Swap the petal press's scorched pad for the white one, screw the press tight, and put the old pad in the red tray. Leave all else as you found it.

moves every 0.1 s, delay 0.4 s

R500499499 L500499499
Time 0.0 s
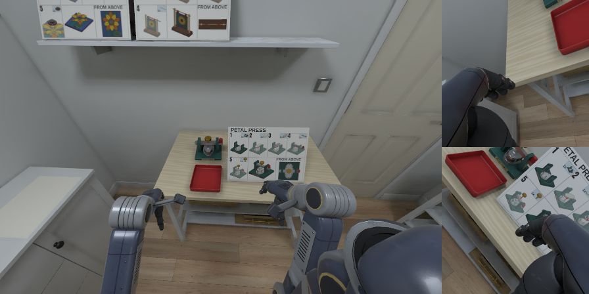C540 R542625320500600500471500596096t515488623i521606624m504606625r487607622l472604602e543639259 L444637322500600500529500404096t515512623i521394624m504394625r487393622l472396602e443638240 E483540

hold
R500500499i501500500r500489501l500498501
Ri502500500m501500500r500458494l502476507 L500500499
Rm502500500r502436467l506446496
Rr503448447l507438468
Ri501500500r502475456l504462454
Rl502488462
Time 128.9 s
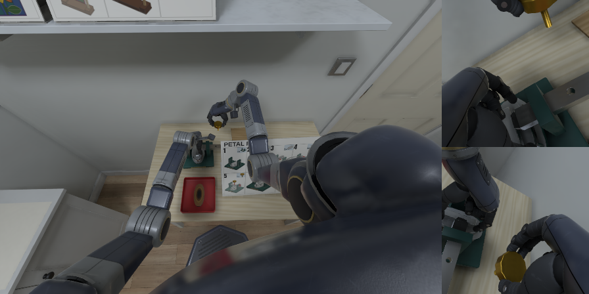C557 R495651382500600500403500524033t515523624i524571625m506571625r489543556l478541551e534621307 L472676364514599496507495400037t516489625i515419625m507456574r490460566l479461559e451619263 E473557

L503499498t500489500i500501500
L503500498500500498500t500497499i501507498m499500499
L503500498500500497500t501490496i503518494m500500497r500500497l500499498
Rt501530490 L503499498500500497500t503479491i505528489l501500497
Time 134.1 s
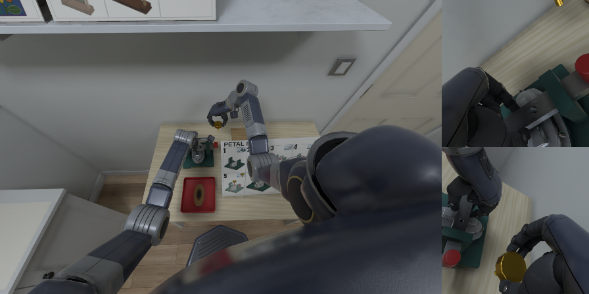C557 R495651382500600500403500524033t514523624i524571625m506572625r489543556l478541551e534621307 L465675364499600494507495400010t515471624i515436625m507457564r490459557l479460552e450618264 E473557

L493499498
hold
L495500498
hold
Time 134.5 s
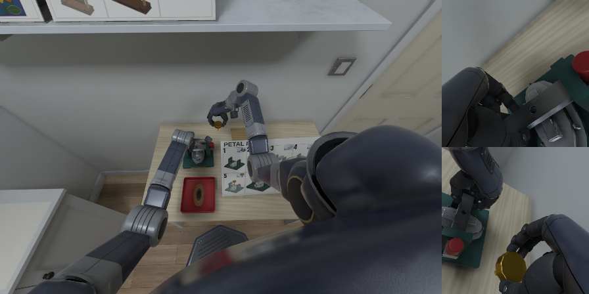C557 R495651382500600500403500524033t514523624i524571625m506572625r489543556l478541551e534621307 L460675364493600494507495400010t516471624i515437625m507456563r490458557l478459551e448619263 E473557

L499499498500500500500
Lt500474490r500499500
hold
hold
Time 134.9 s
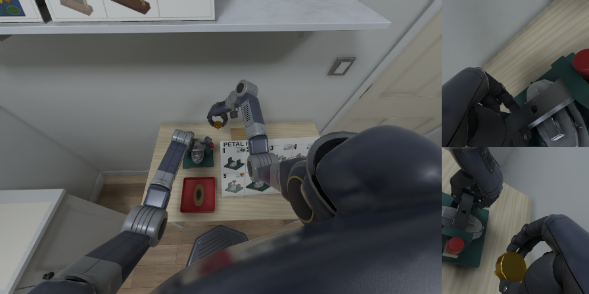C557 R495651382500600500403500524033t514523624i524571625m506571625r489543556l478541551e533621307 L459675363491599494506495400011t517471624i515437625m507455563r490458556l478458551e448619263 E473557

L500499498500500500500
hold
hold
hold
hold
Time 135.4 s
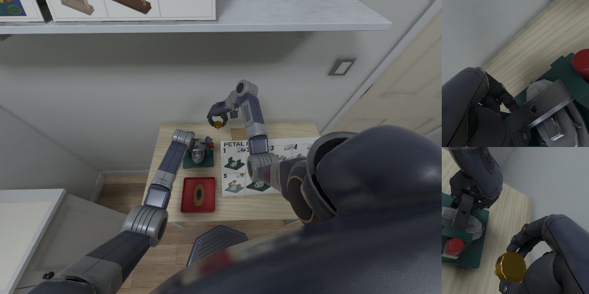C557 R495651382500600500403500524033t514523624i524571625m506571625r489543556l478541551e534621307 L460675363491599494506495400011t516471624i515436625m507455563r490457556l478458551e448619263 E473557

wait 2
Lt500475491
hold
Rt505530490 L498499498t500486496i503514496
L495500498t500499500i500501500
L494500498t500501500i500499500
L495500498500499500500t499502500i499497500
L498493499t499503500i500497500
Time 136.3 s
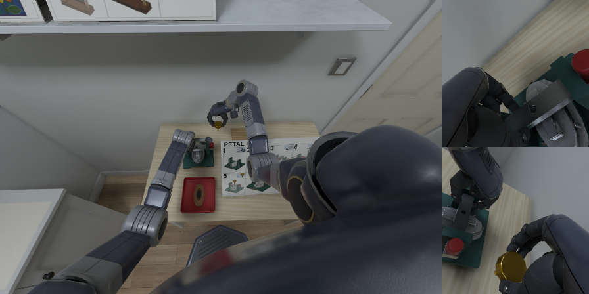C557 R495651382500600500403500524033t514523624i524571625m506571625r489543556l478541551e534621307 L460675363491599494506495400011t516471624i515436625m507455563r490457556l478458551e449619263 E473557

L501480499t499506500i500494500m500501502r500501502l500501501
R497498496500497500500t502531489 L500468496m500501506r500503503l500501503
R490498491500490500500 L495463491r500502506l501502506
R481499486501483500500 L484467484m499500506r500500505l501501504
